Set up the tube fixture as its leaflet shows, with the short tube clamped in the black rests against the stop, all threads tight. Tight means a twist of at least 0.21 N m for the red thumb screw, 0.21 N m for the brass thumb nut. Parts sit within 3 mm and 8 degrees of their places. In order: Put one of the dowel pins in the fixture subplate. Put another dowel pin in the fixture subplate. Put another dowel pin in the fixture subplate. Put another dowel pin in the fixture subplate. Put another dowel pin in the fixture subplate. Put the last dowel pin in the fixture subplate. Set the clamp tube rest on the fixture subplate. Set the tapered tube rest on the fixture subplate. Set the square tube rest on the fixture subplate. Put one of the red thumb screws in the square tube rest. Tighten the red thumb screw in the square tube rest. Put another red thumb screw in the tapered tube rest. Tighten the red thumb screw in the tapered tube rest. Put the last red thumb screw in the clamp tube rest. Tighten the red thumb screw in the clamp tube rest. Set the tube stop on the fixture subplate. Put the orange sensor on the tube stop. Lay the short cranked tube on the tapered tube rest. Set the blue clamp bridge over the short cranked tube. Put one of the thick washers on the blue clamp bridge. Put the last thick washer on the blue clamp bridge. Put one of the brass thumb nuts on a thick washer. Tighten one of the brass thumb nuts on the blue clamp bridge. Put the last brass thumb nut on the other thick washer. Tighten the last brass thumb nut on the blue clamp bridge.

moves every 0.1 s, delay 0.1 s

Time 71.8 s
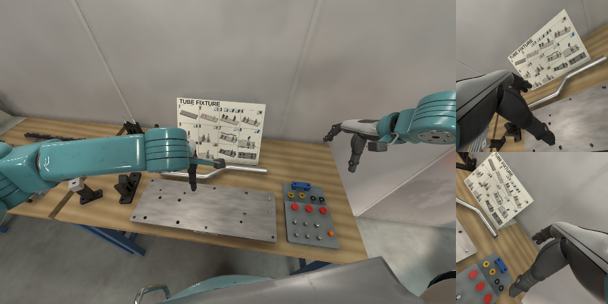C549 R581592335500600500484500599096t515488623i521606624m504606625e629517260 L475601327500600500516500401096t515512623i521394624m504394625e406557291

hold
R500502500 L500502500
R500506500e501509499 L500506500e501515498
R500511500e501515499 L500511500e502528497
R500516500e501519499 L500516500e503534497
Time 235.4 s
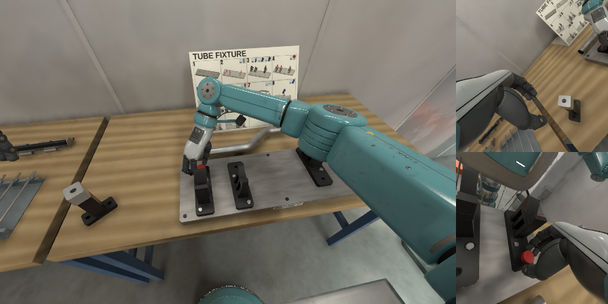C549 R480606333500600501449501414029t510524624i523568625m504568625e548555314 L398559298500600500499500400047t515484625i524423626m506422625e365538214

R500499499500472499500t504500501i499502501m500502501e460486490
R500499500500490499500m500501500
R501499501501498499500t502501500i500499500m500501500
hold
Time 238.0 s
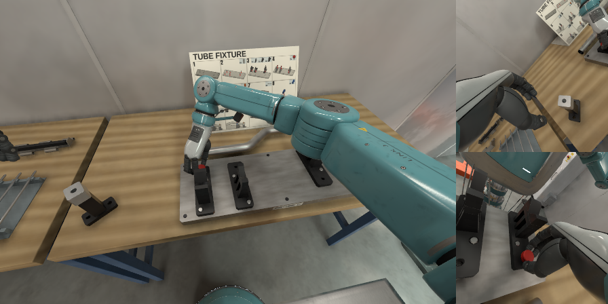C549 R480606333501600500448500415019t512532623i523566625m504565625e545552314 L398560298500600500499500400047t515484625i524423626m506422625e365538214

R500499500500511500500
R500499500500511500500
R500499500500511500500t511528489m500489496e514498502
R500499501500511500500
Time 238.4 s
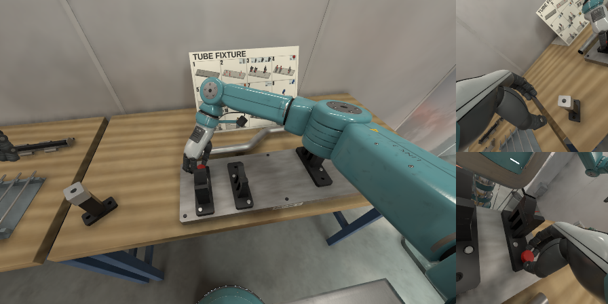C549 R480606333500600500435500424018t510532623i523565625m504565625e551554315 L398560298500600500499500400047t515484625i524423626m506422625e365538214

R500499501500511500500
R500499501500511500500t514528488
R500499501500512501500
R500499501501511501500
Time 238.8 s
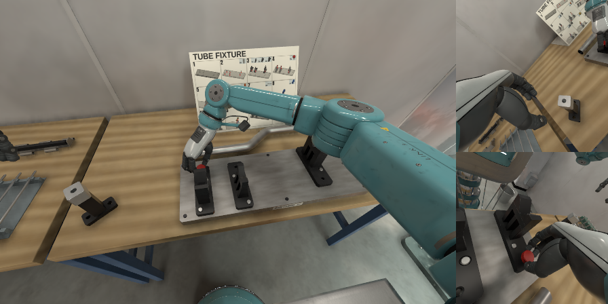C549 R480606333500600500423500436017t509532623i524565625m504564625e557553315 L398559298500600500499500400047t515484625i524423626m506422625e365538214

R500499501501507500500t516528488
hold
hold
Rt518528488i496480492
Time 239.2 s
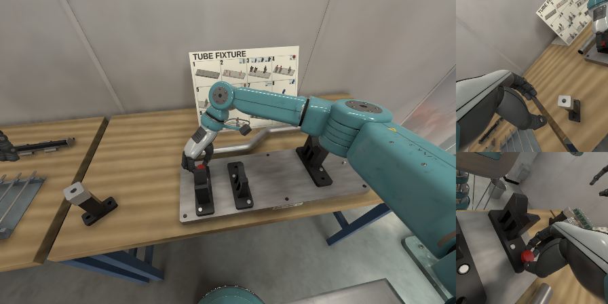C549 R480606333500600501418500442017t510532623i524565625m504564625e559553315 L398559298500600500499500400047t515484625i524423626m506422625e365538214

R500500499500501500500t513522492i497484494m500493497
R500500498500502500500t504507498i499494498m500499499
R500500497500503500500t499500500i501500500m500502501
R500500497500503500500t499499500i500501500m500503501
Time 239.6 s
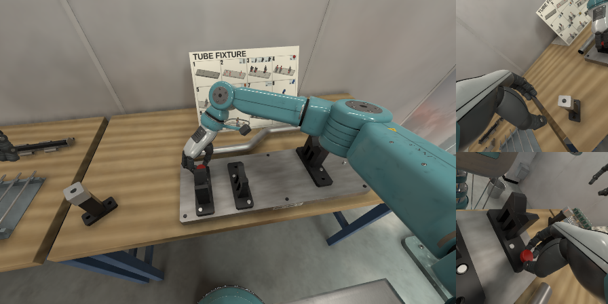C549 R480606333500600501418500443017t511532623i524566625m503562624e559553315 L398560298500600500499500400047t515484625i524423626m506422625e365538214

R500500498500499500500t500499500i500502500m500503500
R500501499500479499500t501499500i500503500m500504500
R500501499500457499500t502494500i500505500m500506500
R499500499500447499500t504491500i499506500m500508500
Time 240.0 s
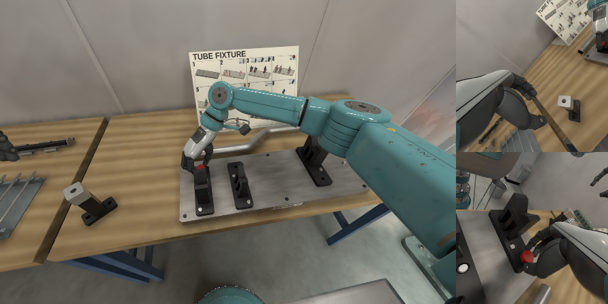C549 R480606333500600501424501435023t509529624i524568625m503566625e556554315 L398559298500600500498500400047t515484625i524423626m506422625e365538214

R499500499500449500500t506502501i497496500m501497500
R500499500500469500500t504505501i497495500m501496500
R500499502500491499500t502505500
R501499503500501499500t501500500i499494500m500495500
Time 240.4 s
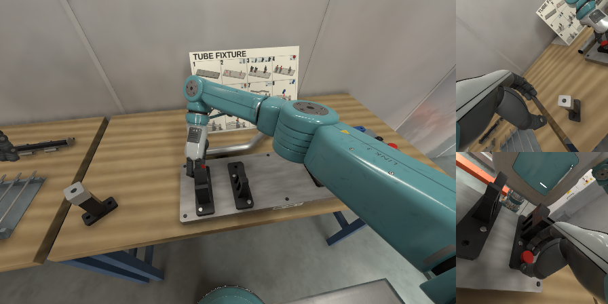C549 R480606333499600500478500402026t514527625i522568626m504568625e533551311 L398560298500600500499500400047t515484625i524423626m506422625e365538214

R500500501500504499500i500499500
R500500501500507500500t501505499i500495499m500499500e511498505
R501500501500509500500t502517495i499488496m500496498
R501500501500511500500t503527490i499481493m500493496
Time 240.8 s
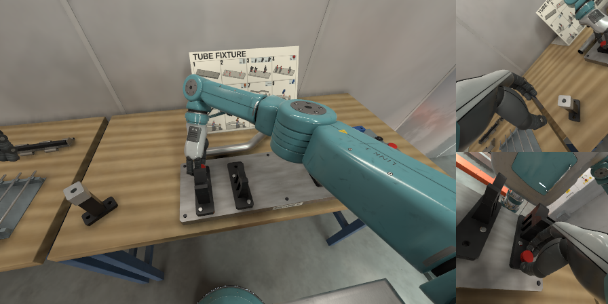C549 R480606333500600500474500404023t515528624i521568626m504565626e533550312 L398559298500600500498500400047t515484625i524423626m506422625e365538214

R500500501500511500500t503528489i499479493m500491496
R500500501500511500500t504528489i499478492m500490496
R500500501500511500500
R500500501500512501500t506527489
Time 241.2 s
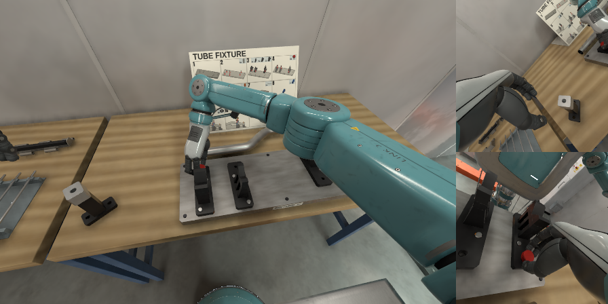C549 R480606333501600500457500410018t513532623i523566625m504565625e541551314 L398559298500600500499500400047t515484625i524423626m506422625e365538214

R500500501501512501500t507527489
R500500501501511500500
R500500500500511500500
R500500500500512500500t510527489
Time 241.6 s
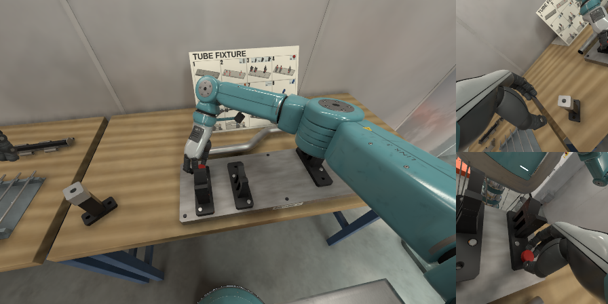C549 R480606333500600501444501417018t511532623i524566625m503564625e548552315 L398559298500600500498500400047t515484625i524423626m506422625e365538214

R500500500500512500500
R500499501500511501500
R500499501500511501500t513527489
R499500501500512500500
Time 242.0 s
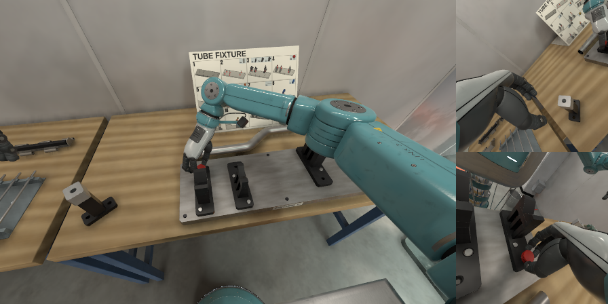C549 R480606333500600500431500427017t509532623i524565625m503564625e554553315 L398559298500600500498500400047t515484625i524423626m506422625e365538214

R499500501500512500500t514528488e512497501
R499499501500512500500
R499499501500511500500t516528488
R499500501500507501500
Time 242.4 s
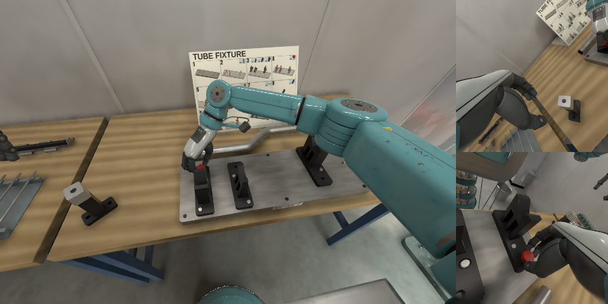C549 R480606333501600500422501438017t509532623i524565625m503564625e557553316 L398559298500600500498500400047t515484625i524423626m506422625e365538214

hold
hold
R499499501500502500500t513522492i496483494m501493497
Rt505507498i498495498m500498499
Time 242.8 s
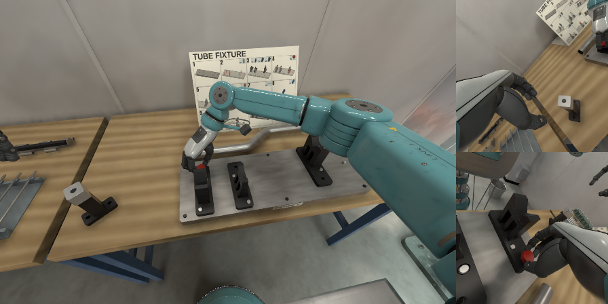C549 R480606333500600500419500442017t509532623i525565625m503564625e559553316 L398559298500600500499500400047t515484625i524423626m506422625e365538214

Rt500499500i500501500m500501500
R500497501t500499500i500501500m500501500
R505487501501502500500t500499500i500501500m500502500
R513476502500504500500t500498500i500501500m500502500
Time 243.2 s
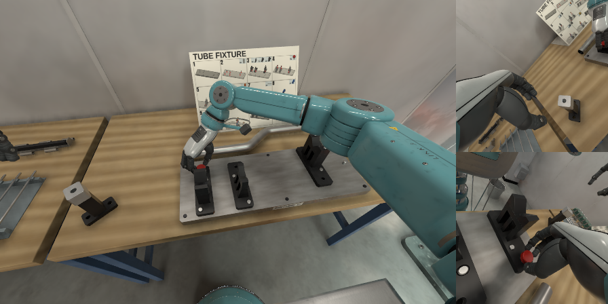C549 R480605333500600500418500443021t509530623i525567625m503566625e560553316 L398559298500600500499500400047t515484625i524423626m506422625e365538214

R529472505500508500500t501493500i500505500m500505500
R543474507500512500500t504490501i498508500m500508500e547485496
R550476508500513500500t505491501i497506500m501506500e552485492
R551477508499513500500e550487488
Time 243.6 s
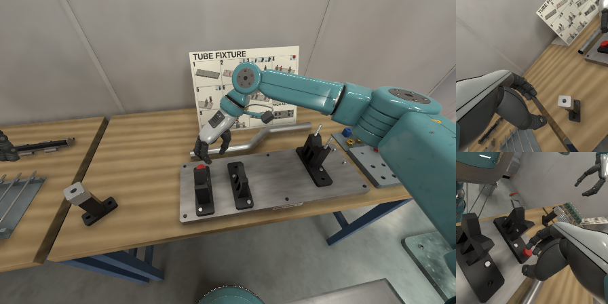C549 R494594335500600501411500455035t511523624i524573625m503573625e573548315 L398560298500600500498500400047t515484625i524423626m506422625e365538214

R551479508499513500500t503498500e546489485
R552480508499513500500i499500500e544490481
R552481508500513500500e541491479
R552482508500513499500e538491477
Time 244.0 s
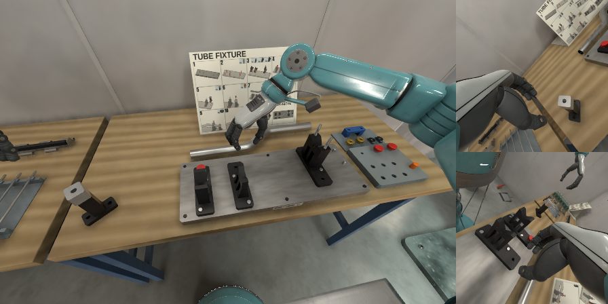C549 R517585339499600501403500474039t515520624i522574625m504574625e594543308 L398560298500600500498500400047t515484625i524423626m506422625e365538214

R553483509499513499500e535492476
R553483509499513500500e532493475
R553485509500513500500e529494474
R553485509500513500500
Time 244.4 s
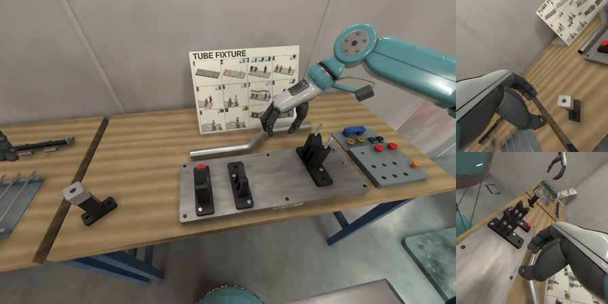C549 R542576342500600501400500496039t515520624i521574625m504574625e613538294 L398559298500600500498500400047t515484625i524423626m506422625e365538214

R554487508500513499500
R555489509500513499500
R555490509500513500500
R555492509500513500500
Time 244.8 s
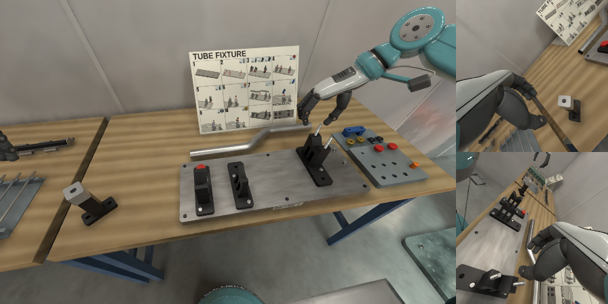C549 R563571346500600501401500513039t515520624i521574625m504574625e620537286 L398559298500600500498500400047t515484625i524423626m506422625e365538214

R555493509500513500500
R555495509499513499500
R555498509500513499500e507497488
R555501509500513499500e506496488
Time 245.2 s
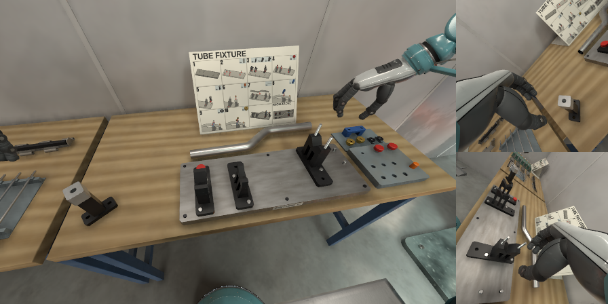C549 R587569349500600500405500532039t515520624i521574625m504574625e625537278 L398559298500600500498500400047t515484625i524423626m506422625e365538214

R555505509500513500500
R554509509500513500500
R553515509500513499500
R551521509500513499500
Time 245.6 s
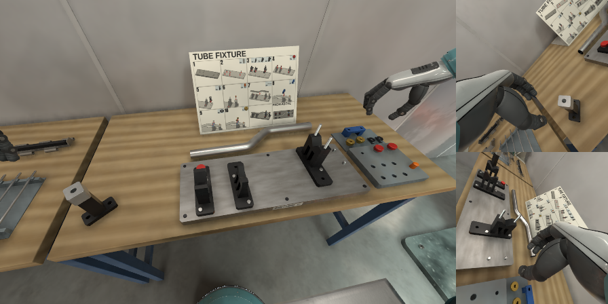C549 R611572353499600500413499550039t515520624i521574625m504574625e627537275 L398559298500600500498500400047t515484625i524423626m506422625e365538214

R546529508500514499500
R540537507501514499500
R531544506501513499500
R522549505500513499500
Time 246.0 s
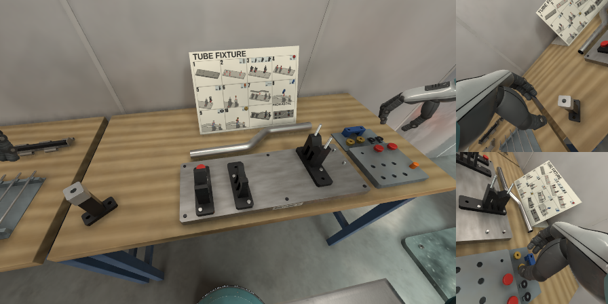C549 R630585355499600500425499566039t515520624i521574625m504574625e626539276 L398559298500600500498500400047t515484625i524423626m506422625e365538214

R513547503500512499500
R506539501500509500500
R503522500500505500500
hold
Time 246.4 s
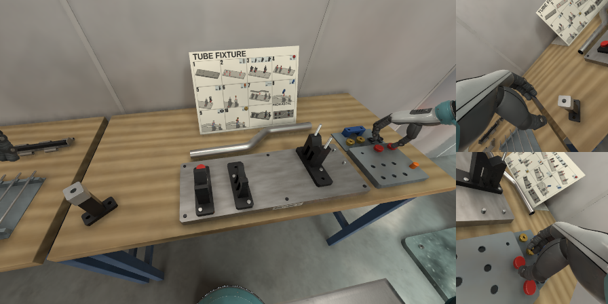C549 R635604356500600500436500577039t515520624i521574625m504574625e626545276 L398559298500600500499500400047t515484625i524423626m506422625e365538214

hold
R499500500
R499501500
R499506499
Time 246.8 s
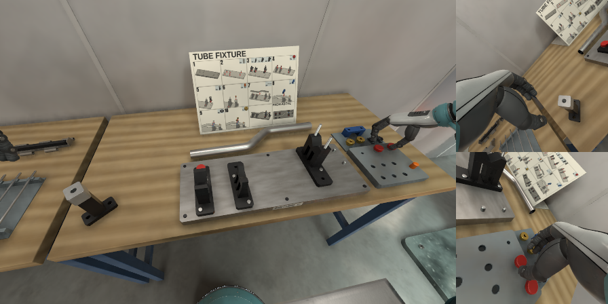C549 R635604356500600500437500577039t515520624i521574625m504574625e626545276 L398559298500600500499500400047t515484625i524423626m506422625e365538214

R499511498t500502500i500497500m500498500
R499514499t500504500i500495500m500496500
R500514500
R500509500t500503500i500495500m500496500
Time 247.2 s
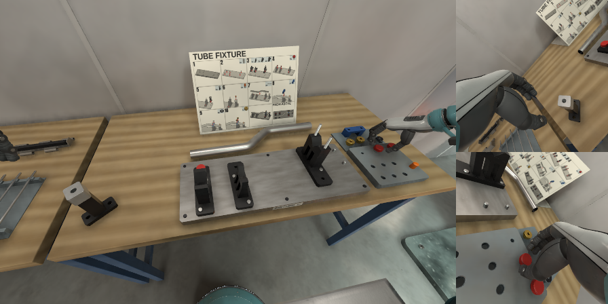C549 R635610356500600500437500577033t515523624i521570625m504571625e626547276 L398559298500600500498500400047t515484625i524423626m506422625e365538214

Rt500503500i500495500m500496500
Ri500495500m500496500
R500500500t500503500i500495500m500496500
Rt500503500i500495500m500496500
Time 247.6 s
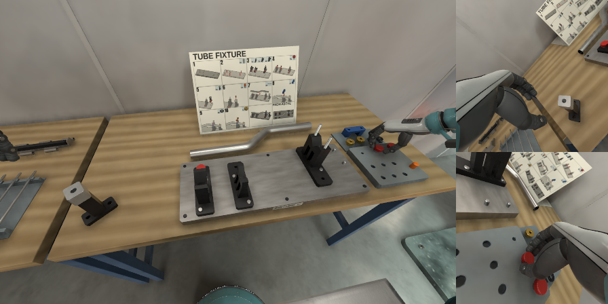C549 R635610356500600500437500577025t515525624i521565625m504566625e626547276 L398559298500600500499500400047t515484625i524423626m506422625e365538214

Rt500500501i500499500m500496500
Rt500498500m500496500
Rt500502499i500497499m500501500
R500499500t500507499i500495499m500500499
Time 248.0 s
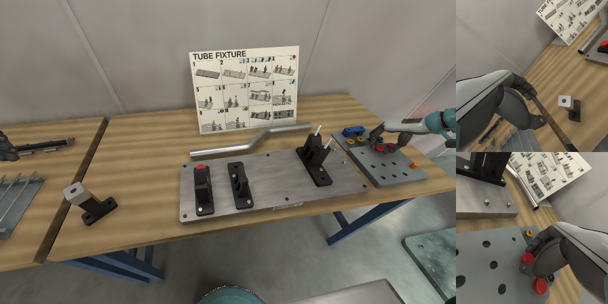C549 R635610356500600500437500577024t515524624i521563625m504564625e626547276 L398559298500600500498500400047t515484625i524423626m506422625e365538214

R500489500t500508499i500495499
R500476500i499495499m500498500
R496461499501496500500t501507499m500498500e504484494
R491451498501492500500t501508498i499493498m500497499
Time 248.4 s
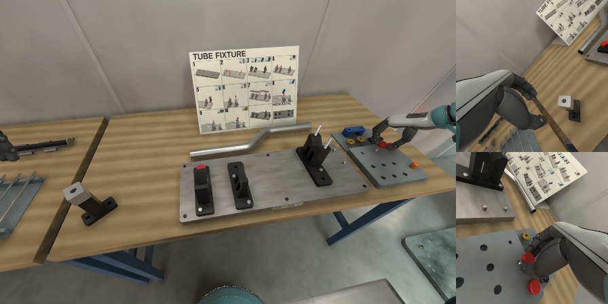C549 R635604356500600500436500577022t515526624i521563626m504564625e626546275 L398559298500600500499500400047t515484625i524423626m506422625e365538214

R482448497500490500500
R474452496499490500500
R466457495499490500500t501510498i500493498
R460462493500489500500t502511498i500492498
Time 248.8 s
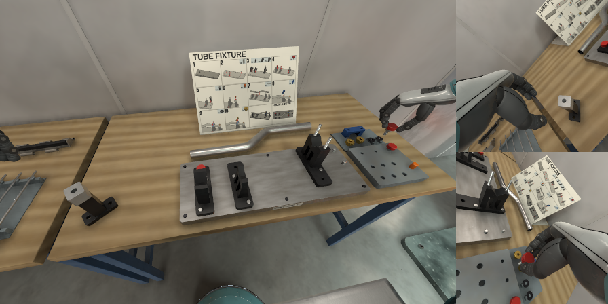C549 R626583355500600500426500567021t515526624i521562626m504564625e628540273 L398560298500600500499500400047t515484625i524423626m506422625e365538214

R455469492500489500500
R451474492500490501500m500497499
R448480492500490501500
R447483491500490501500
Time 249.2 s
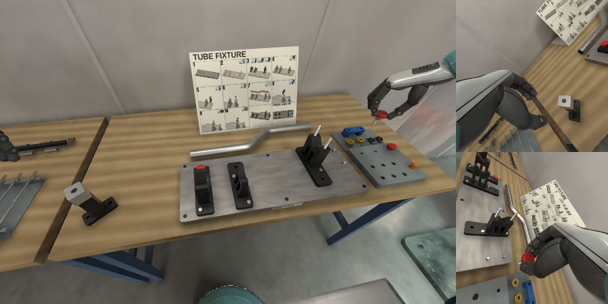C549 R606570352501600501416500555021t515527624i522562626m504564625e628537272 L398560298500600500499500400047t515484625i524423626m506422625e365538214

R446488491499489501500
R446491491499489501500e495496511
R445495491500490500500e493496513
R445496491500490500500e491497516
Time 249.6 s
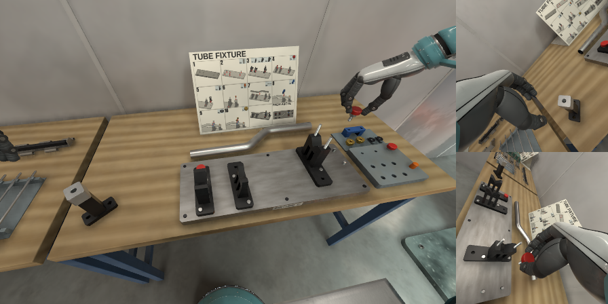C549 R582564348500600500409500541021t515527624i522562626m504564625e626536275 L398560298500600500499500400047t515484625i524423626m506422625e365538214

R445500491500490501500e489498519
R445502492500490501500
R445506491500489501500
R445508491500489501500
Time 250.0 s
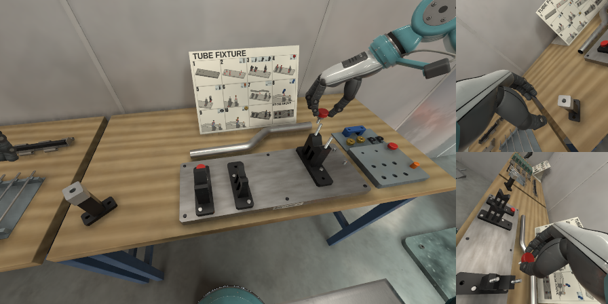C549 R555565344500600501403500524021t515527624i522562626m504564625e620535285 L398559298500600500499500400047t515484625i524423626m506422625e365538214

R446511491500490500500
R446514491500490500500
R447517492500490501500e474503525
R449521492500490501500e474504523
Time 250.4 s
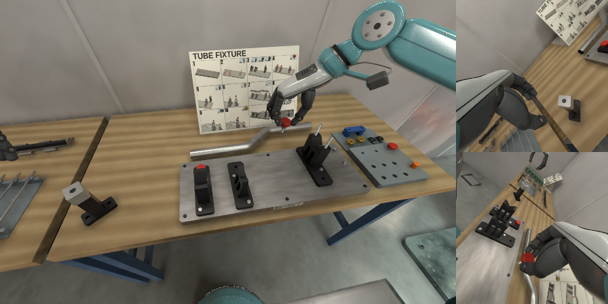C549 R535570341501600501401500511021t515527624i522562626m504564625e613536294 L398559298500600500499500400047t515484625i524423626m506422625e365538214

R453526492500490500500
R456532493500490500500
R461538494500490501500
R468542495500490501500
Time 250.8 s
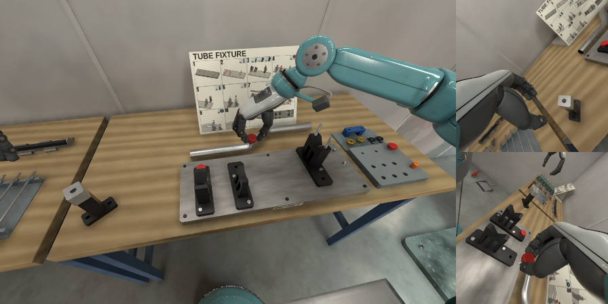C549 R514582338500600500400500496021t515527624i522562626m504564625e601540304 L398559298500600500499500400047t515484625i524423626m506422625e365538214

R480541497501491501500
R491536498501494500500e490515503
R497521499500497500500e496507501
hold
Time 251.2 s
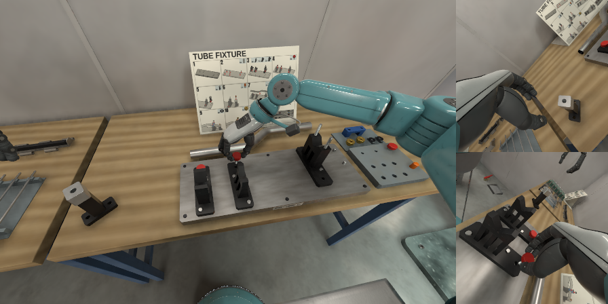C549 R507599336500600500401500485021t515527624i522562626m504564625e592548308 L398559298500600500498500400047t515484625i524423626m506422625e365538214

R500500500
hold
hold
R500501500499500499500
R499503500498500498500
